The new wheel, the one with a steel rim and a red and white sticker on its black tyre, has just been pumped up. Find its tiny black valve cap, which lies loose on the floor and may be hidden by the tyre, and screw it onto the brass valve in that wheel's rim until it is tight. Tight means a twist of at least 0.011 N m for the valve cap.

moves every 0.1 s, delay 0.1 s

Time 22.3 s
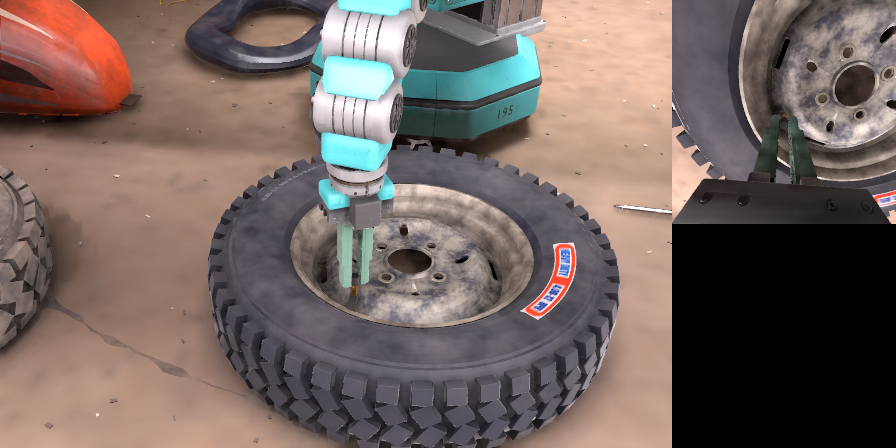C534 R507648437500600500597500524012e525552489

R500501500500527500500
R500501499499525500500
R500501499499523499500
R500501499500521499500
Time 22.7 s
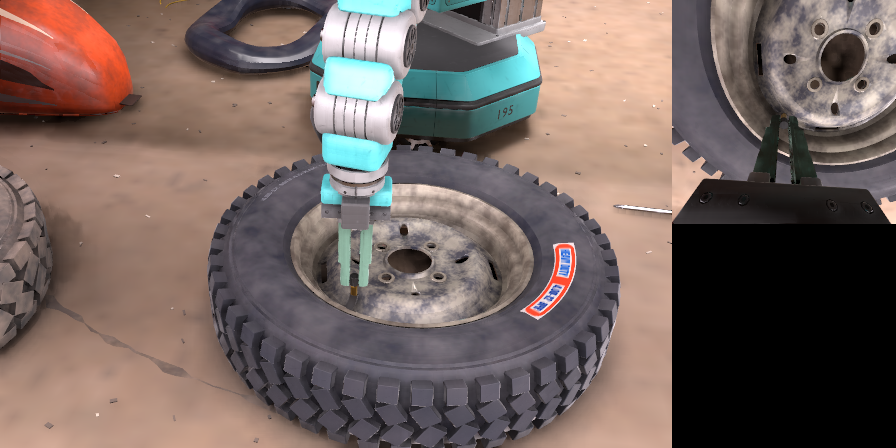C534 R507648437500600500599500487011e525553489

R500501499500519500500
R500501499499512500500e499498499
R500501499499504500500
hold
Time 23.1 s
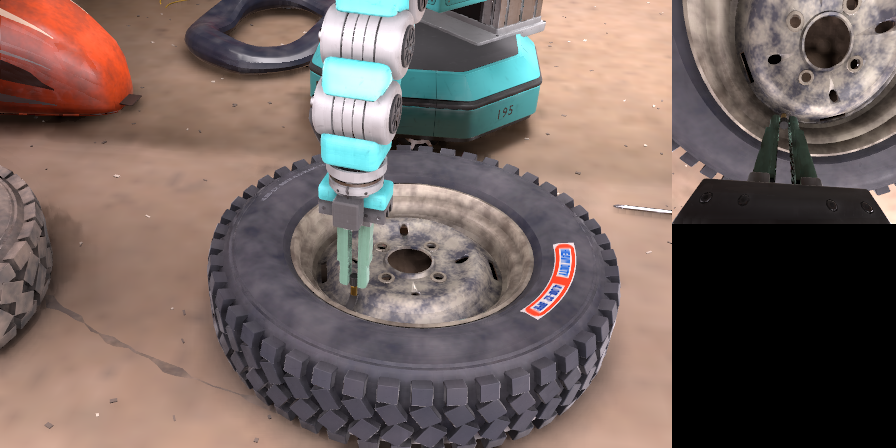C534 R507648436501600500595499469011e525553489

hold
R500500499500508500500
R500500499500516500500
R500500499499520500500e497498498
